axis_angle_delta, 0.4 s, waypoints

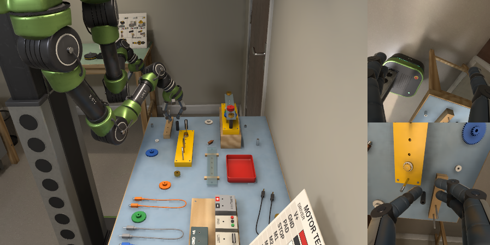R 322 259 125, -2 1 -100, -97 -24 2, 20, tips 0 -19 146, 12 18 146, -12 18 147. L 80 642 115, -1 -1 -100, 94 33 -1, 126, tips 0 75 145, 12 -74 147, -12 -74 147. Base. Camera 499 -1005 851, -9 85 -51, 100 7 -5

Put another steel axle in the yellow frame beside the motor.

right position: -3.7 9.7 -1.5; rotation: 0.00 -0.10 1.00 9.8; thumb: 0.0 0.0 0.0; index: 0.0 0.0 0.0; middle: 0.0 0.0 0.0
left position: 0.0 0.0 0.0
base: 0.0 0.0 0.0
